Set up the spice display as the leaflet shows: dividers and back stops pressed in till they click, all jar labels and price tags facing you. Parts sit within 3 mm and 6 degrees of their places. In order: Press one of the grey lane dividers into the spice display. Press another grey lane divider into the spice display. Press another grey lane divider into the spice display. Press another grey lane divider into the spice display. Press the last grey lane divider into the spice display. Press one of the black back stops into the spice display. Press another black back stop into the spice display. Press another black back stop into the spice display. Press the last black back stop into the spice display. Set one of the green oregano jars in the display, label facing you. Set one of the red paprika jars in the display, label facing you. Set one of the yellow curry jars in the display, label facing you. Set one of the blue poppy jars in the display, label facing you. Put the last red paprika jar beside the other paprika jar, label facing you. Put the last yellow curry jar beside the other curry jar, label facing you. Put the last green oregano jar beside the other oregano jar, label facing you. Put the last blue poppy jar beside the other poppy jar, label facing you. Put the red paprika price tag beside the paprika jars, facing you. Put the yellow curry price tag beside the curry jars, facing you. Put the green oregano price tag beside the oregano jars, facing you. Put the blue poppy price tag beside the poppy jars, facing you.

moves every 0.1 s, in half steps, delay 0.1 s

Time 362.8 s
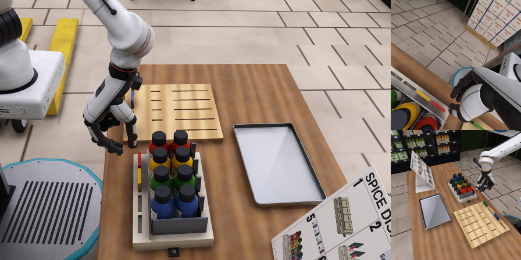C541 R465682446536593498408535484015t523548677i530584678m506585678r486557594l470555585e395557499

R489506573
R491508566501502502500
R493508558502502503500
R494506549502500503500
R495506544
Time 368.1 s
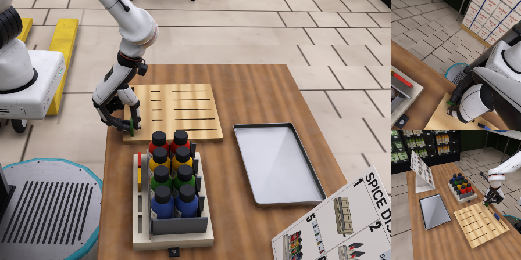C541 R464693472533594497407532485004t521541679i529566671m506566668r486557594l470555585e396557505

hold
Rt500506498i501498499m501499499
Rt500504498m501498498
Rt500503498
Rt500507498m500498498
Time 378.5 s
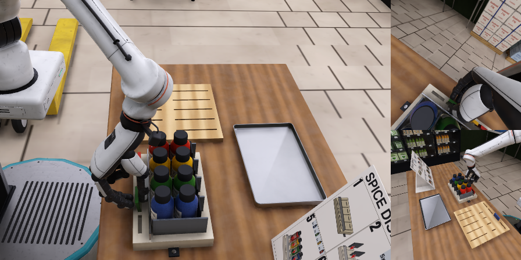C541 R476689402534594495408533480013t522547677i531580676m507581676r486557594l470555585e412573477

hold
hold
hold
R496500501500500497500t499506497
R496500501500500493500t499504497
R496500501501500492500t499502498
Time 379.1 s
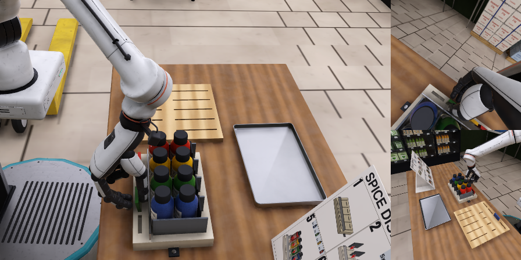C541 R476689402536593495408534480014t521547677i531582676m507582676r486557594l470555585e411572477

R497498502502500493500t499505497
R497494502t500507498
R496492501499500498500t500508498
R494488502t499505500
R494482502
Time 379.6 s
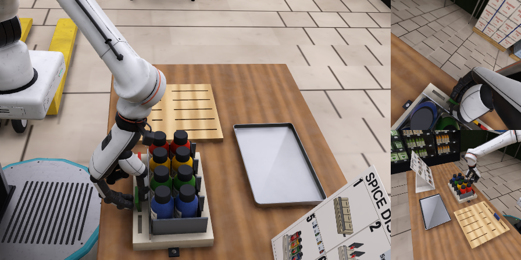C541 R477688403540592495410538480012t521548676i531582676m507582676r486557594l470555585e410571478

R494480502t499505500
R493482500t500505500
R493486500
R490490500t500502499
R486492501t500499499
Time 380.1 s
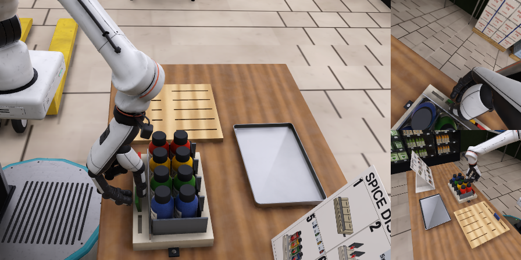C541 R476684403540592495410538480010t521551677i531582676m507582676r486557594l470555585e408569479

R484492502t500496499
R490494503t501496500i500500501m500501501
R497496502t502498501i499500501m499502501
Rm499502501
Ri499501501
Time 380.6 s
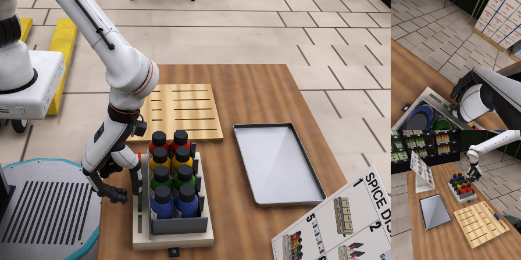C541 R473683403540592495410538480014t522547677i531582677m506583677r486557594l470555585e407568479

Ri500502501
Ri500502501
hold
hold
hold
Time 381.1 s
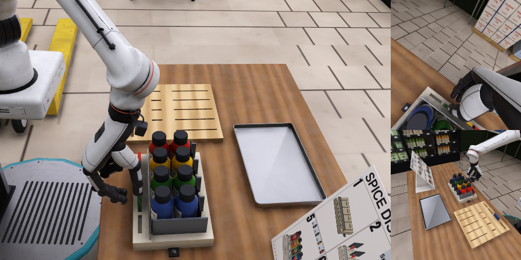C541 R473683403540592495410538480015t522548677i530584678m506584677r486557594l470555585e407568479

hold
R489496508
R481492519
R478492531
R481494541
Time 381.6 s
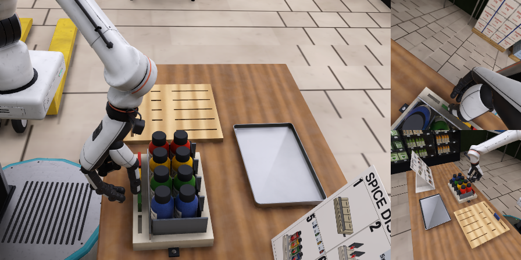C541 R471682406540592495410538480015t522548677i530584678m506584677r486557594l470555585e404566482

R487494554501500502500
R490496564
R490498574501502502500
R489498583502502503500
R488498591
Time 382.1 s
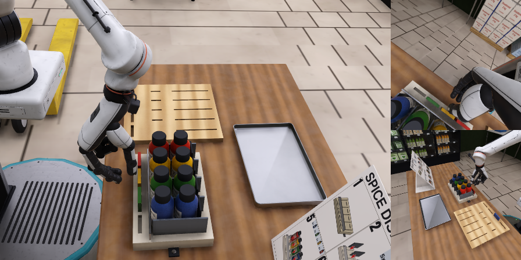C541 R468682422539592495409538481015t522548677i530584678m506584677r486557594l470555585e399560491

R488498598502500503500
R489498600502500503500
R488500598
R488502598504502502500
R488504598505502504500
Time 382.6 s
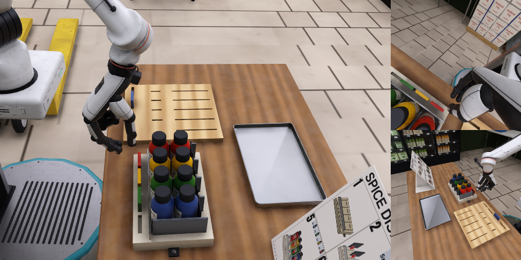C541 R465682448537593495408536482015t522548677i530584678m506584677r486557594l470555585e392556502

R489506597
R491506596504500502500
R492504593504500502500
R491506589504500502500
R491506586504500502500
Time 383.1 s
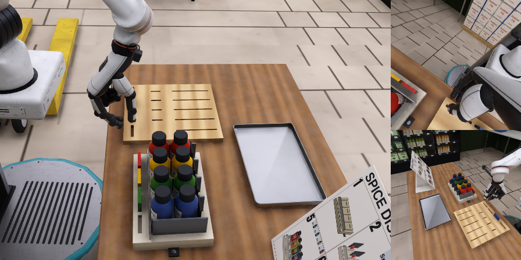C541 R462684473535594495407534483015t522548677i530584678m506584677r486557594l470555585e387554509

R492506578504500502500
R494504569504500502500
R495502564504500502500
R494502556
R494502549
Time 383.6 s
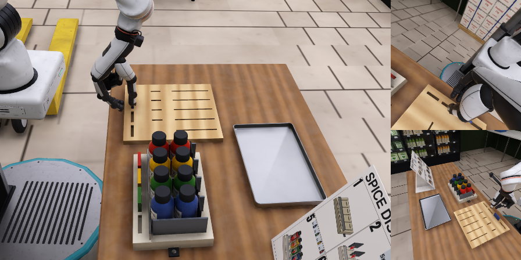C541 R460685493533594496407532484015t522548677i530584678m506584677r486557594l470555585e386553512

R495502544
R496502538503500500500
R496502528
R497500522
R498500511503500500500
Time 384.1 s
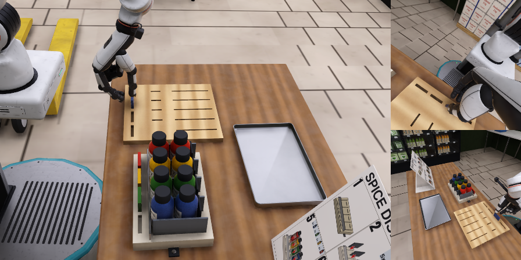C541 R459686504533594496407532485015t522548677i530584678m506584677r486557594l470555585e385553514

hold
hold
hold
hold
hold
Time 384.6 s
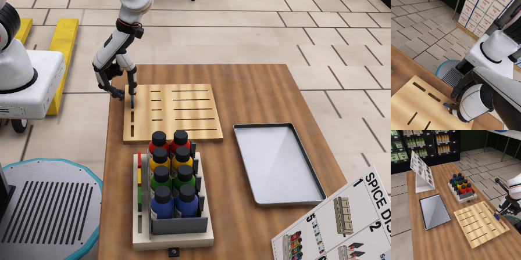C541 R459686505533594497406532485015t522548677i530584678m506584677r486557594l470555585e386553514

R500500497
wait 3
Rt500494500i500493498m500493497
hold
Rt500493500i500493498m500493497
Rt499492500i499493498m500494497
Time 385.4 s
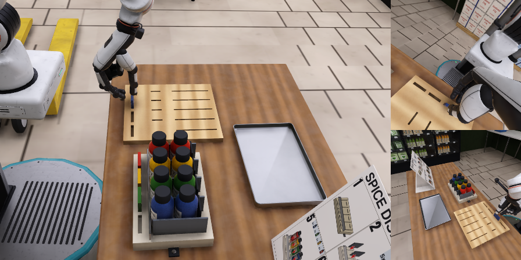C541 R459686504533594497406532485014t522543677i530578676m506578675r486557594l470555585e386553514

Rt499492500i499493497m500494496
Rt499492500i499493497m501494496
Ri500494497m501494496
Ri500495498m500495497
Ri500496498m500496498
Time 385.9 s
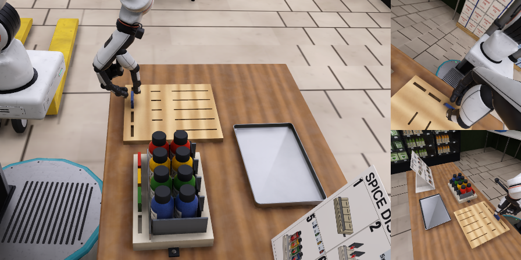C541 R459686504533594497406532485015t521532677i529568672m507568669r486557594l470555585e386553514

Rt500499500
Ri500499499
Ri500499499
Rt500499500
R500502500
R500508500
R500512500
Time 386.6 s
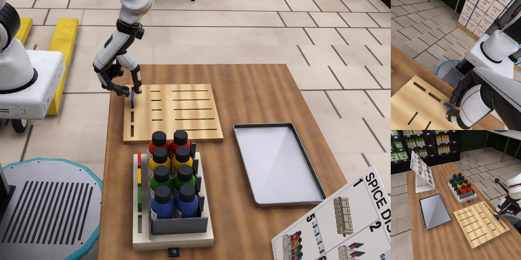C541 R459687504533594497406532485013t521531677i529564670m507565668r486557594l470555585e386554514

R498516501
R500518500
R499518498
R499516498
R500516500
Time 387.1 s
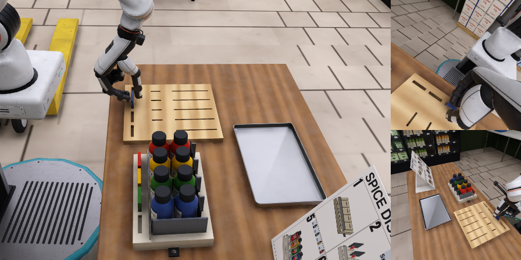C541 R459692504533594497406532485013t521530677i529564670m507565668r486557594l470555585e390554514

R501512502
R503506500
hold
R502500499
hold
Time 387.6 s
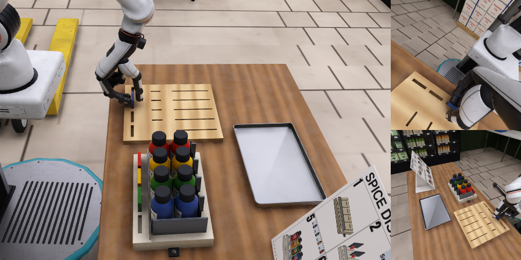C541 R460694505533594497406532485013t521530677i529564670m507565668r486557594l470555585e392555514

hold
hold
Rt500506501
hold
Rt500507500
Rt501509499
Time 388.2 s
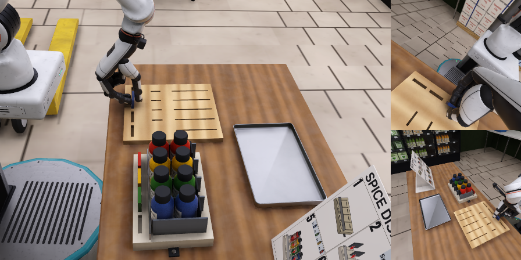C541 R460694505533594497406532485008t521536678i529564670m507565668r486557594l470555585e392555514

Rt501510499
hold
Ri499498499
Rt500506500i499497498
Ri499496498
Rt501507500i500495497
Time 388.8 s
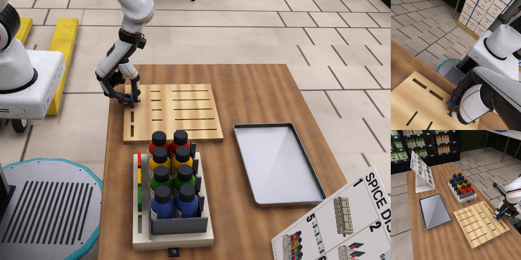C541 R460694505533594497406532485004t521541679i528566670m507566668r486557594l470555585e392555514

Rt501510499i500494497
hold
hold
Rt501507498i500498500
Rt500506498i500497499
Ri500495498m500499499
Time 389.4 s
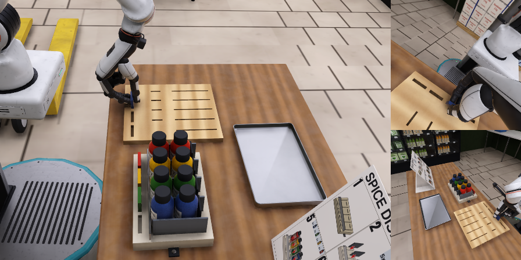C541 R460693505533594497406532485003t521542679i529566671m507566668r486557594l470555585e392555514

R500498500t501508497i500495497
Rt501512497i500495497
R500496500t502516496i499495497m500499499
R499492498
R499490498
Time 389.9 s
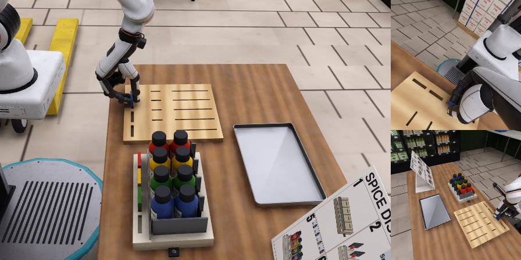C541 R460693505533594497406532485002t522543678i529566670m507566667r486557594l470555585e391555514

R500486500
R500484500
R499482498
R499484498
R499488498
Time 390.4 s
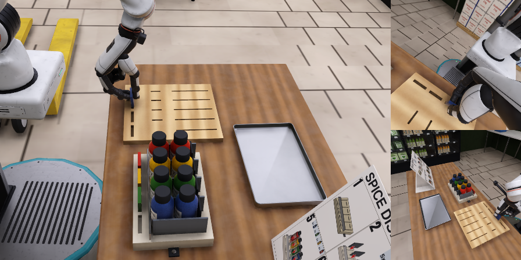C541 R460689505533594498407532485002t522543678i529566671m507566667r486557594l470555585e388554514

hold
hold
hold
hold
R499488498
R499476498
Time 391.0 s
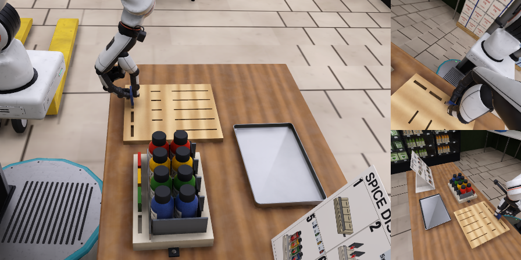C541 R460688505533594497406532485002t522543678i529566671m507566667r486557594l470555585e388554514

R500468490
R502470479
R503480460
R504492445
R506498434
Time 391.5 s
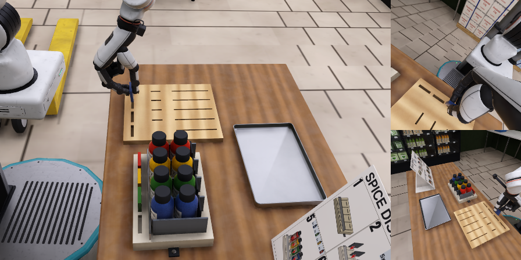C541 R461681497533594498407532485002t522543678i529566671m507566668r486557594l470555585e385553513

R505500429
R506500421
R507500415
R508500412496502498500
R509500411
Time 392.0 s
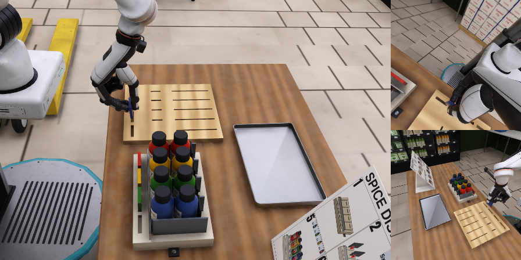C541 R463682475533594498407532485002t522544678i529566671m507567668r486557594l470555585e389554508

R509498411
R506500411
R508500412
R508500412
R509500414498502497500
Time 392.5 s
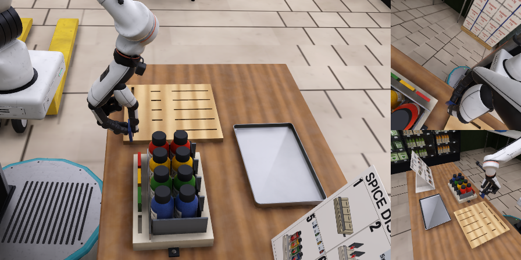C541 R465682451533594498407533486001t522544678i529566671m507567668r486557594l470555585e395557500

R509500414
R509498411
R510500413
R508500417
R508500417
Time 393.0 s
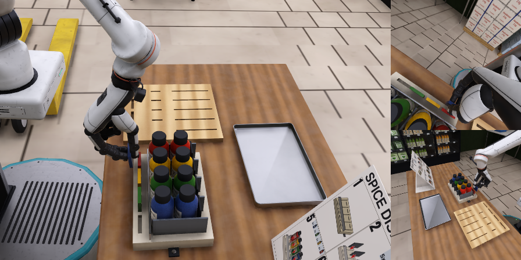C541 R468682427534594498407533486001t522544677i529566671m507567668r486557594l470555585e402562490

R507500415496500498500
R507500418
R506500424
R506498431
R506498434
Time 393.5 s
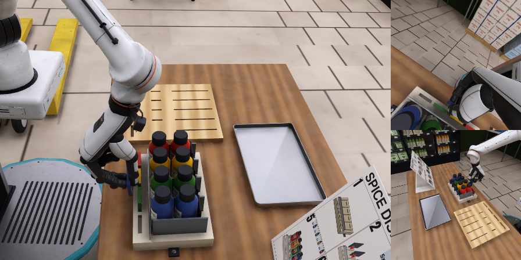C541 R470682404535594497407534486000t522545677i529566671m507567668r486557594l470555585e408569479

R505500439498502497500
R505502449
R506502454
R510504460
R512508469
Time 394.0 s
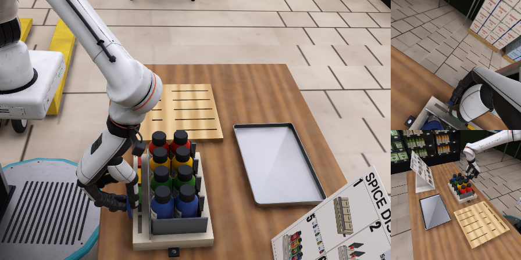C541 R472684391535594497407535487000t522545677i529566671m507567668r486557594l470555585e411575471

R513510478
R514508485
R512506493
R510504500
R506502501
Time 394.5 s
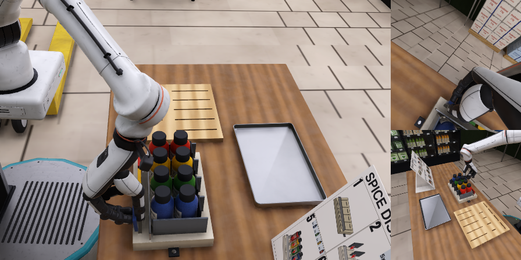C541 R476686387535593496407535486000t522546677i529566671m507566668r486557594l470555585e414580468

hold
hold
hold
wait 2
R498498504
R496496505
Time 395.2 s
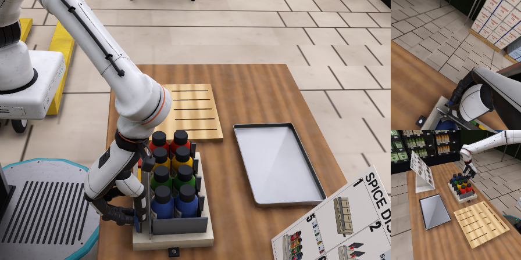C541 R476687387536593496407535486000t522546677i529566671m507566668r486557594l470555585e415580468

hold
hold
hold
R501500502500500497500
R501502502
R501502502500500497500
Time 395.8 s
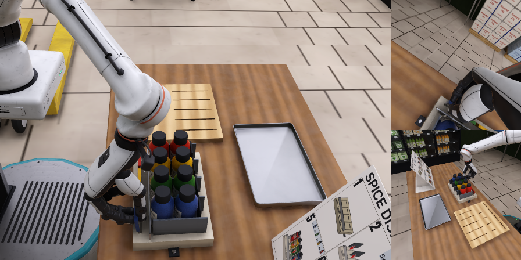C541 R477687387537593496408536487000t522546677i529566671m507566668r486557594l470555585e414580468

R501502502502500496500
R498502501
hold
hold
R500496503
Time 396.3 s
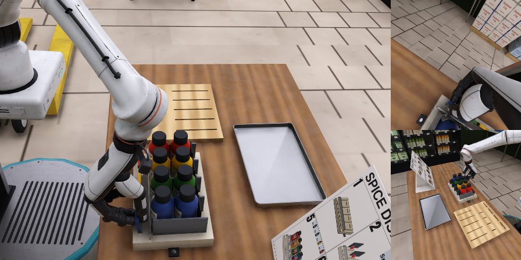C541 R477688387538592497408538487000t522546677i529566671m507566668r486557594l470555585e414580467

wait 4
R500498503
hold
R498500504
R497502502
R498502501
R498502501
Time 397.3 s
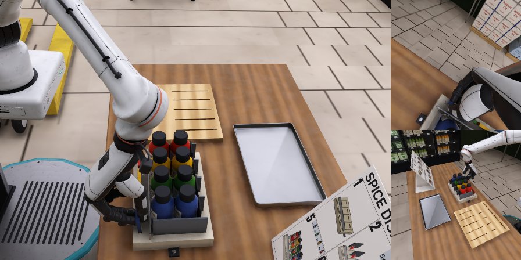C541 R477688388538592497408538487000t522546677i529566671m507566668r486557594l470555585e414580467

R498502501
R500502503
R500502503
R498502501
R498502501
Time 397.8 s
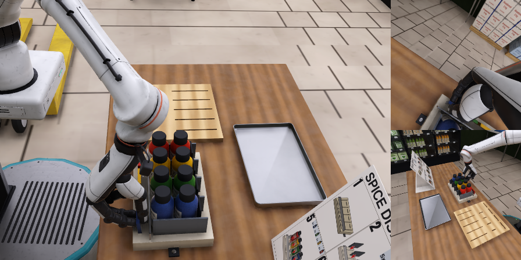C541 R477689388538592497408538487000t522546677i529566671m507566668r486557594l470555585e415580467

hold
hold
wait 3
Rt500503500i500507503m500506504
Rt500504500i499507503
Rt500505500i499507503m500506504
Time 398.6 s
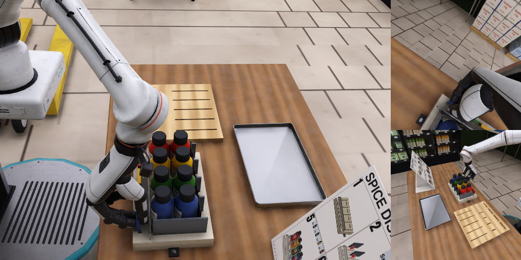C541 R477690388538592497408538487002t522546677i529569672m507569670r486557594l470555585e415581467

Rt500504500i500507503m500506504
Ri501507502m499506503
R497500502t500502499i501506502m499505502
Rt499500498i500505501m499505501
Rt499498498m500504501
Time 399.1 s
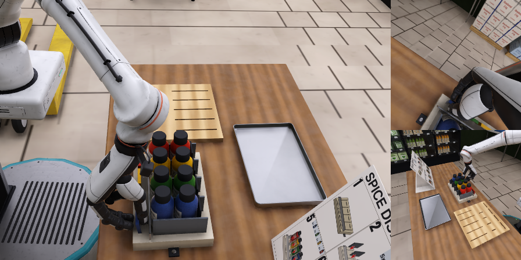C541 R477690388538592497408538487011t522547678i529580676m506578674r486557594l470555585e415581467

Rt499500498i500502501
Rt499502499
Rt500506499
Rt500506500
hold
Rt500505500
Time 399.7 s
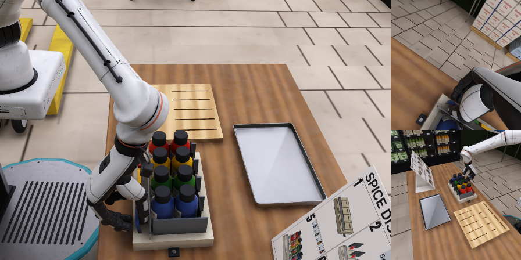C541 R478690388538592497408538487014t522547677i529583677m506582675r486557594l470555585e415581467

R497498502500500497500t500506500
R497498502501500494500t500507499
hold
R497496502500500497500t499505498
R496494501t499504498
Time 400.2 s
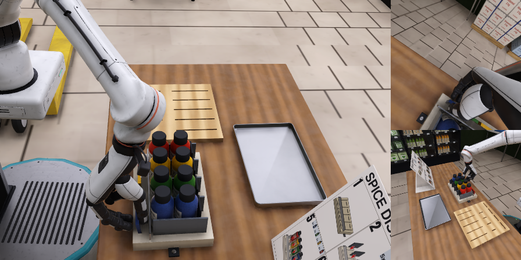C541 R478689388541591498409540487012t522549677i529583677m506582675r486557594l470555585e414580467

R496488501t499501498
R496484501t499501498
R494480502t499501498
R494480502t499503499
R491482502t500506499
